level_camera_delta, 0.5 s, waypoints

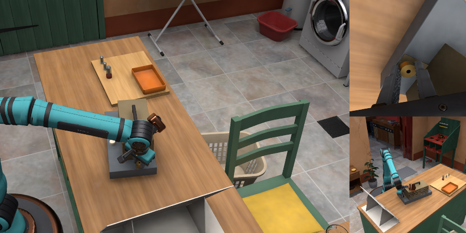R -75 1238 1074, -4 97 25, -82 -18 55, 23. Base. Camera 1312, 4 67 74, 100 -5 0

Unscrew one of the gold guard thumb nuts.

R501502502498550514511 B500500500
